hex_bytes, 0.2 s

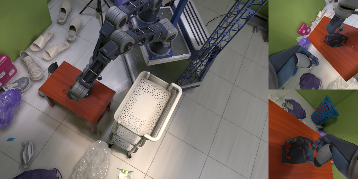R -132 1424 658, 1 100 0, -83 0 -56, 9, tips 14 24 91, 15 55 92, 5 37 63, -8 34 55. L -140 1271 496, 26 95 -15, 83 -30 -48, 0, tips 9 -35 105, 14 -42 105, 5 -36 59, -8 -34 53. Camera 1842, 14 90 41, 99 -16 0

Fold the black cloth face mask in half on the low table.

8B07F18657E58049C7E418008008008008008008008008008008008008017FF800800800800FFF8097B87F180A8307EC8007FF80F800800800
